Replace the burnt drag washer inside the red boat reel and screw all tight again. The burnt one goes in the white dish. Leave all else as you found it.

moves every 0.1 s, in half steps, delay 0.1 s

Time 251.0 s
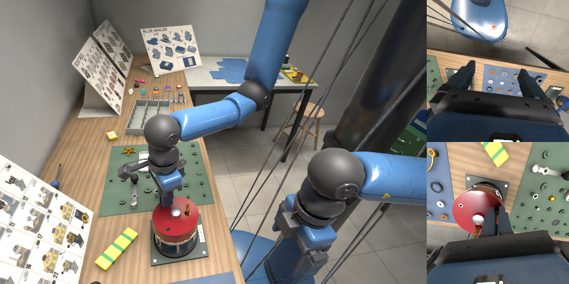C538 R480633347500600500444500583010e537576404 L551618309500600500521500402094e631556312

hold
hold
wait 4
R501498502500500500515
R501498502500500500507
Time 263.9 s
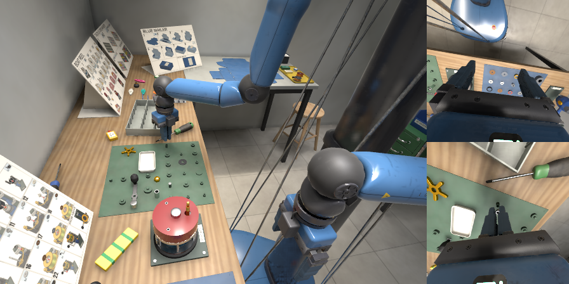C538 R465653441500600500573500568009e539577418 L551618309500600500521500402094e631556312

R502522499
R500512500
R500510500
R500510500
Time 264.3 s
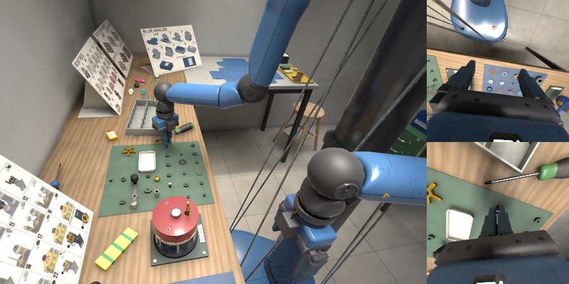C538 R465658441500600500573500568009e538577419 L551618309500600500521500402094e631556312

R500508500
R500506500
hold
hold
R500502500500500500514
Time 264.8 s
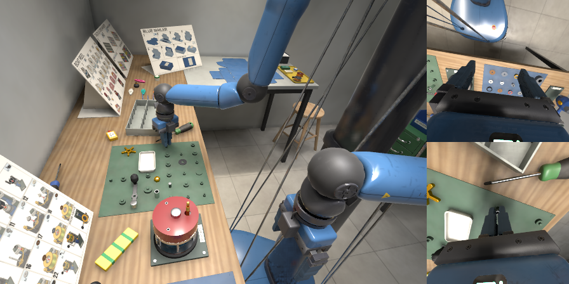C538 R465659441500600500573500568009e538577419 L551618309500600500521500402094e631556312

R500502500500500500508
hold
hold
R500500500
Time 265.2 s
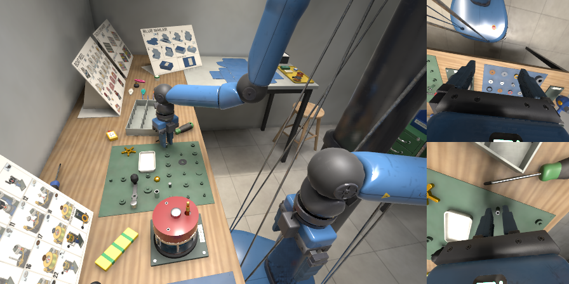C538 R465659441500600500573500568023e538577419 L551618309500600500521500402094e631556312

hold
hold
R500500500500500500504
hold
hold
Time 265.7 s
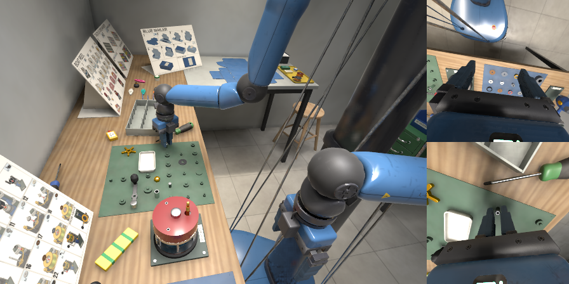C538 R465659441500600500573500568017e538577419 L551618309500600500521500402094e631556312

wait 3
R502478499
R502458496500502500500
R505452483500510500500
R508454465500522500521
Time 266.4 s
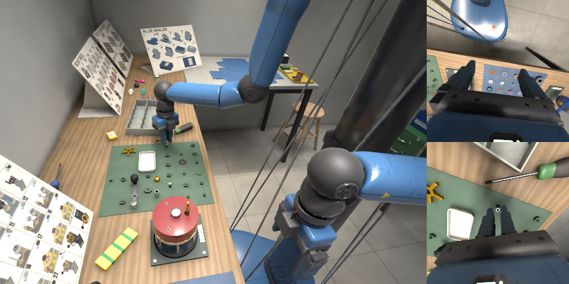C538 R465655441500600500574500568017e539577418 L551618309500600500521500402094e631556312

R513460439500536500500
R516468418500548500500
R521470407499554498500
R522470403499558498500
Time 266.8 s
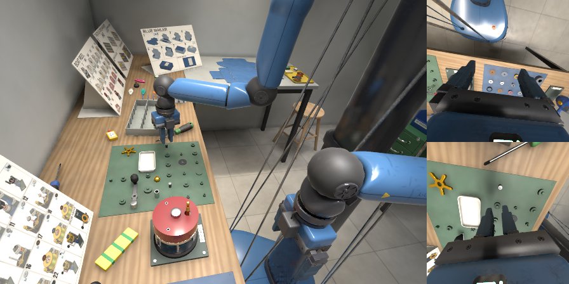C538 R467646428500600501588500547029e546578416 L551618309500600500521500402094e631556312

R523468400499560498500
R521468401498558501500
R521468401498558501500
R523468400497560500500
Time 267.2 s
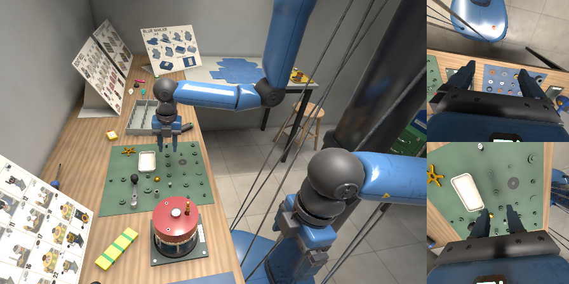C538 R473638404500600501600501499038e552578416 L551618309500600500521500402094e631556312

R521468401497560500500
R520470400499558498500
R520468400499558498500
R521468399497560500500
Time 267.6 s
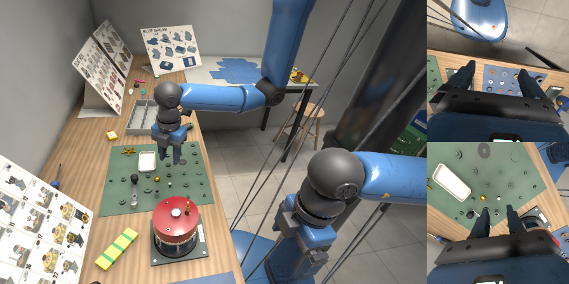C538 R477632385500600501592501461038e551578416 L551618309500600500521500402094e631556312

R521468399497560500500
R521468401499558498500
R521468401499558498500
R520468400499558498500
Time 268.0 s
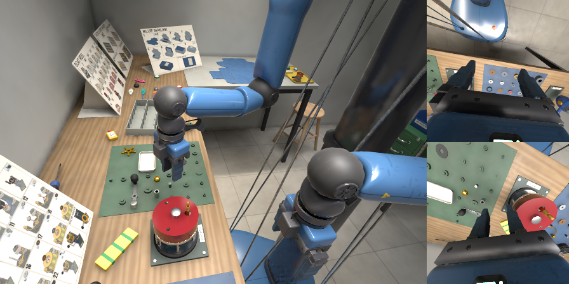C538 R483624361500600501561501421038e543578410 L551618309500600500521500402094e631556312

R520472400499558498500
R519478408497554500500
R513500439497536500500
R506520472499516498500
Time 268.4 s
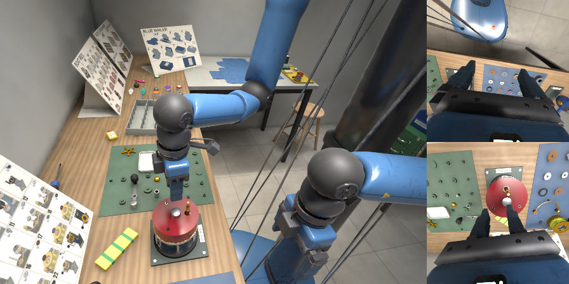C538 R487619341500600500525500403038e537576401 L551618309500600500521500402094e631556312

R501518492
hold
R500500500498500501500
hold
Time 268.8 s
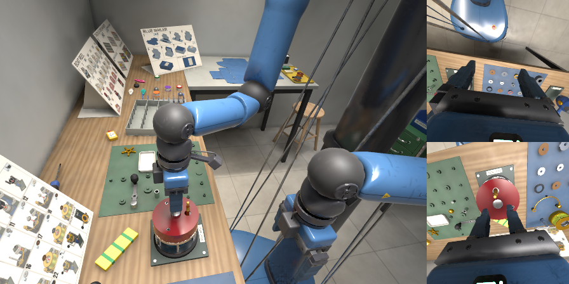C538 R488622339501600500521500402038e537576400 L551618309500600500521500402094e631556312

R500502500
R500514500
R502528499
R502538499
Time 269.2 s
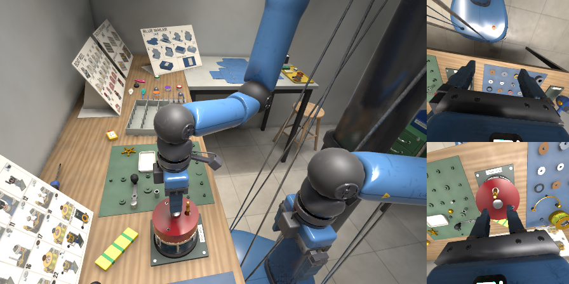C538 R488624339500600500521500402038e537576401 L551618309500600500521500402094e631556312

R501542502
R501534502
R500524500
R500518500
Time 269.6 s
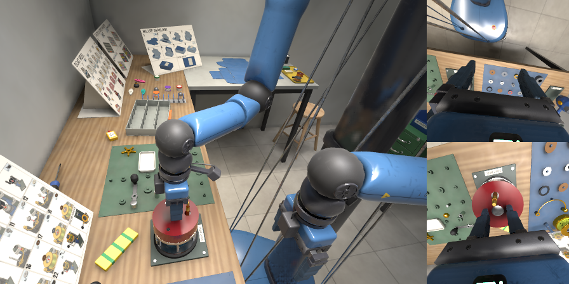C538 R488631339500600500521500402038e538576401 L551618309500600500521500402094e631556312

R500514500
hold
hold
hold
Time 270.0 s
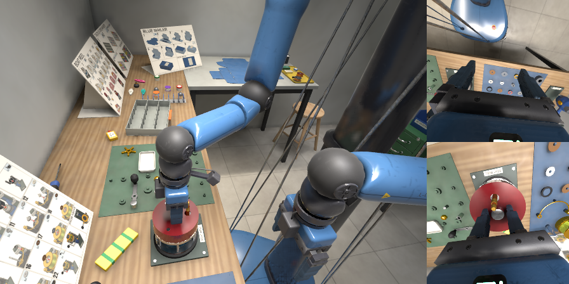C538 R488634339500600500521500402038e538576402 L551618309500600500521500402094e631556312

R500500500500500500462
hold
hold
hold
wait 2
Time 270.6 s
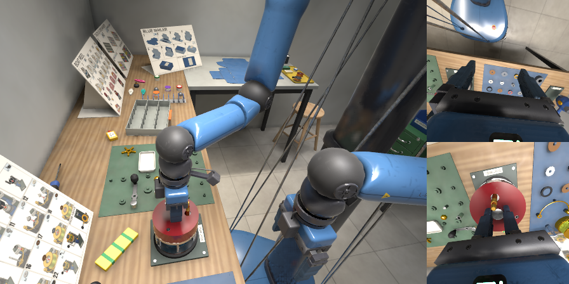C538 R488634339500600500521500402026e538576402 L551618309500600500521500402094e631556312

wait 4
R500494500
R500490500
R500488500
R500490500
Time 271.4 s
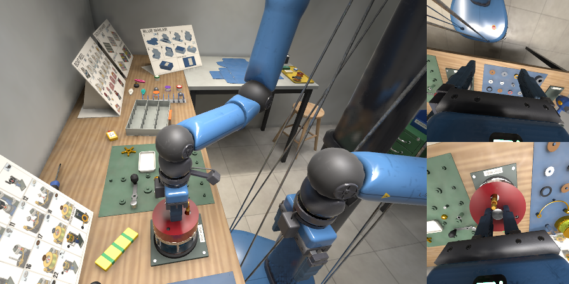C538 R488633339500600500521500402025e538576402 L551618309500600500521500402094e631556312

R500492500
R500496500
hold
hold
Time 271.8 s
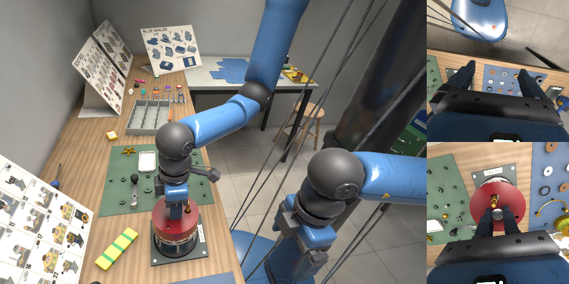C538 R488632339500600500521500402025e537576401 L551618309500600500521500402094e631556312

hold
R500480500
R500460500
R500446500
R500440500
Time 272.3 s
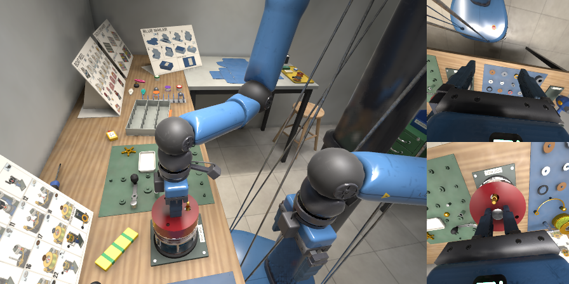C538 R488628339500600500521500402025e537576401 L551618309500600500521500402094e631556312

R500436500
R500438503
R492454519
R482472542
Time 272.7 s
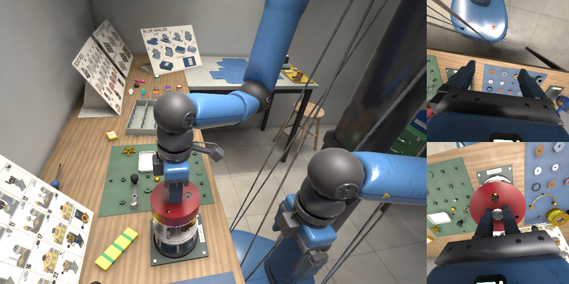C538 R488614339500600499521499402025e536576400 L551618309500600500521500402094e631556312

R476490570
R476506586
R493528590
R512544582
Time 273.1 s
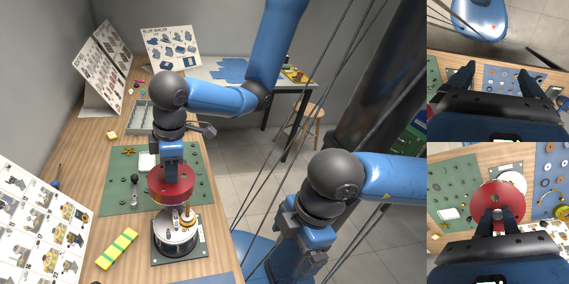C538 R483611353500600499521499402025e538577406 L551618309500600500521500402094e631556312

R527558573
R538566564
R541568562
R540568560
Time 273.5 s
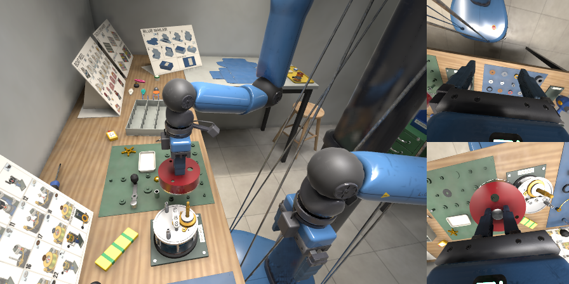C538 R488624369500600499521499402025e551578417 L551618309500600500521500402094e631556312

R539570559
R536572555
R524574537
R511570517
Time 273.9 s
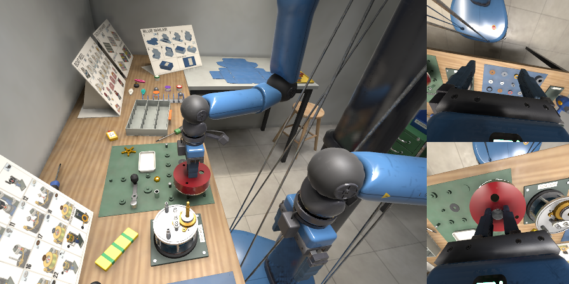C538 R497642383500600499521499402025e565576425 L551618309500600500521500402094e631556312

R504552505
R501532502
R500518500
R500512500
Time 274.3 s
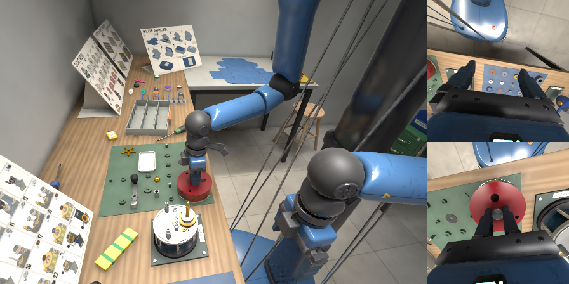C538 R498652384500600500521500402025e565576425 L551618309500600500521500402094e631556312

R500506500
hold
R500500500
hold
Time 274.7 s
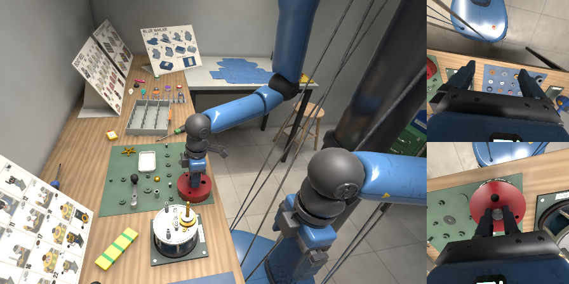C538 R498654384500600500521500402025e564576425 L551618309500600500521500402094e631556312

R500500500500500500514
R500500500500500500513
hold
hold
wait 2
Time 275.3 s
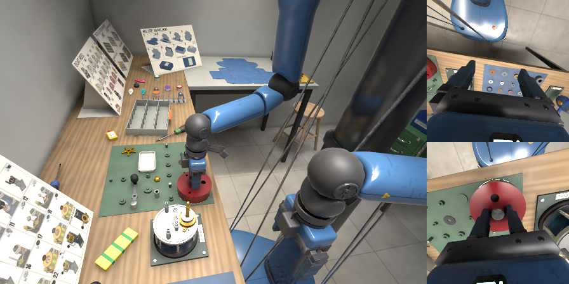C538 R498654384500600500521500402038e564576425 L551618309500600500521500402094e631556312

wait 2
R500482500
R500464497
R500454490
R498450478500500500504
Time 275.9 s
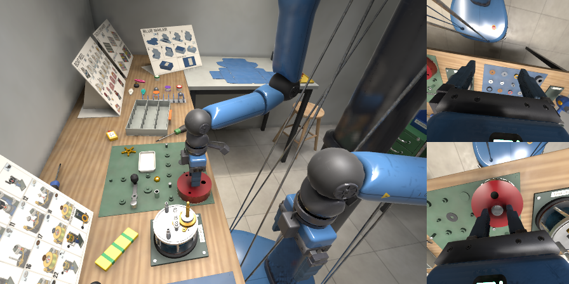C538 R498648384500600500521500402038e565576425 L551618309500600500521500402094e631556312

R499450460
R498454443
R494452431
R493448424
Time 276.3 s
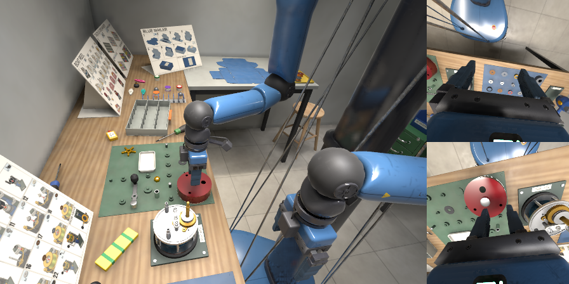C538 R497638374500600500521500402042e561577425 L551618309500600500521500402094e631556312

R493446421
R496446421
R496446421
R495448423
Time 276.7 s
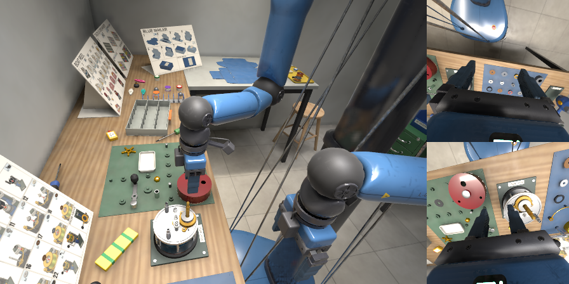C538 R496626357499600500521500402042e550578417 L551618309500600500521500402094e631556312

R496462424
R496482431
R498504458
R499520486
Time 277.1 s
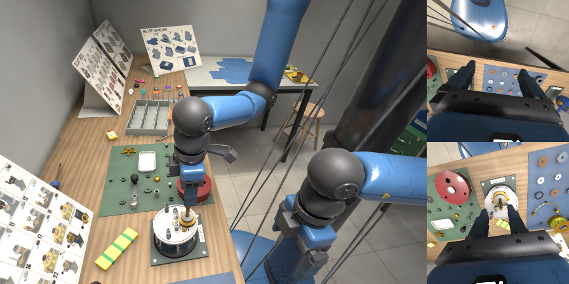C538 R495620341500600500521500402042e541577405 L551618309500600500521500402094e631556312

R500516500
hold
R500500500500500500500
hold
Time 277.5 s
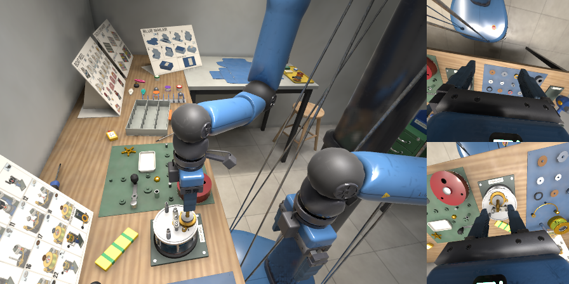C538 R495622341500600500521500402042e541577405 L551618309500600500521500402094e631556312

hold
R500520500
R500540500
R501554502
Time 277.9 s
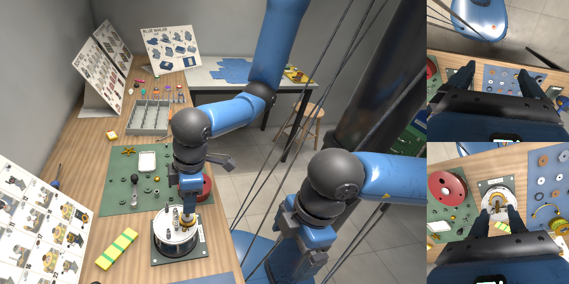C538 R495625340500600500521500402042e541577405 L551618309500600500521500402094e631556312

R501558502
R501550502
R500538500
R500526500
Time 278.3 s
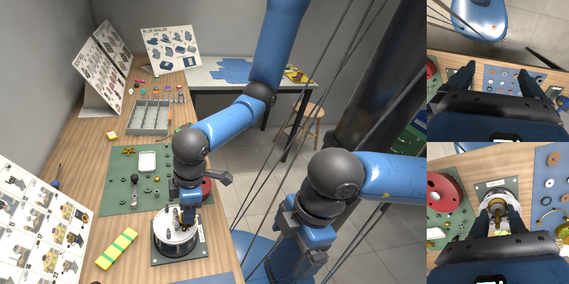C538 R495637340500600500521500402042e542577406 L551618309500600500521500402094e631556312

R500518500
R500510500
hold
hold
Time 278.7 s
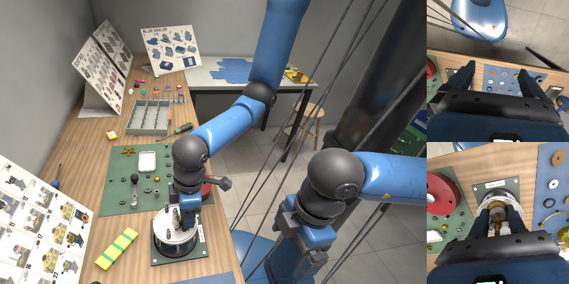C538 R495640340500600500521500402042e542577406 L551618309500600500521500402094e631556312

hold
R500500500500500500489
hold
hold
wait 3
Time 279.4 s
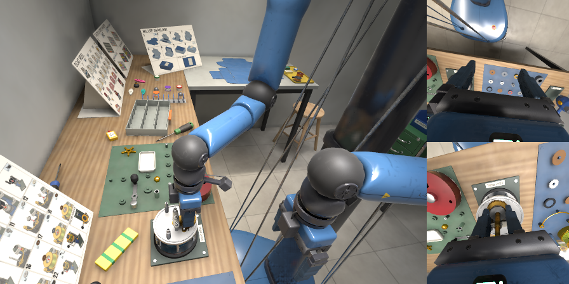C538 R495640340500600500521500402034e542577405 L551618309500600500521500402094e631556312

R500498500500500500497
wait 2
R500500500
hold
R500488500
R500468500
R500452500
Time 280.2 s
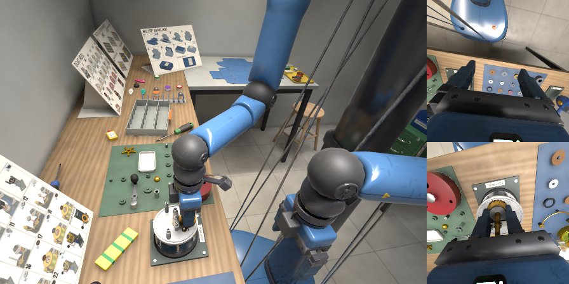C538 R495638340500600500521500402034e542577406 L551618309500600500521500402094e631556312

R500440500
R500434500
R500434503
R490450516
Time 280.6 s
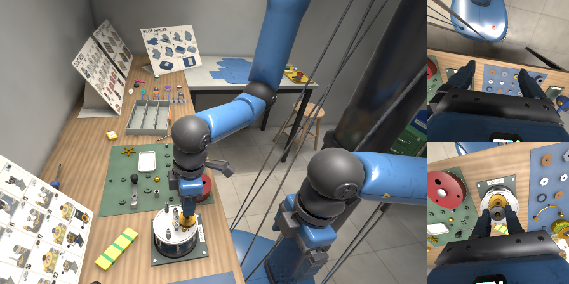C538 R495625341500600500521500402034e541577405 L551618309500600500521500402094e631556312

R476478540
R463506563
R453524579
R448530585
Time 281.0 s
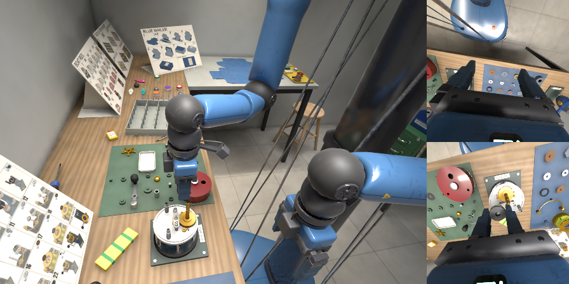C538 R490621348500600500521500402034e542577408 L551618309500600500521500402094e631556312

R447534588
R447534588
R447534588
R446532586
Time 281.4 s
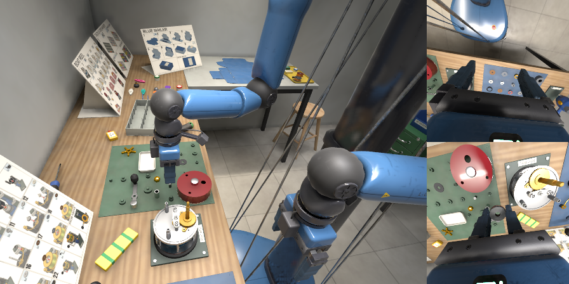C538 R479628368501600500521499402034e544578412 L551618309500600500521500402094e631556312

R447532588
R446534589
R445534588
R446532586
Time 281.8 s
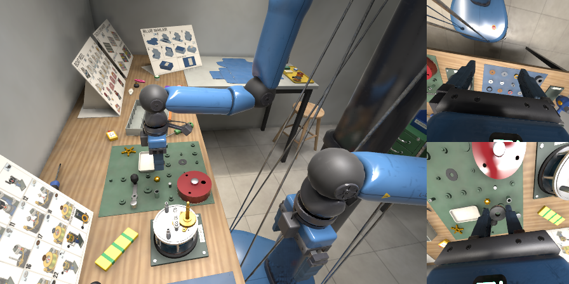C538 R466636389501600499521499402034e541578413 L551618309500600500521500402094e631556312

R446532586
R448534585
R448538582
R460540565
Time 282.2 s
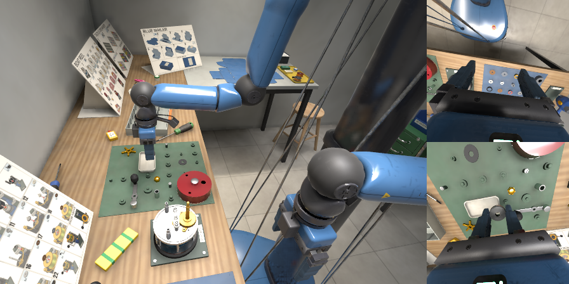C538 R455643406501600499521499402034e534577414 L551618309500600500521500402094e631556312

R479538535
R492528512
hold
hold
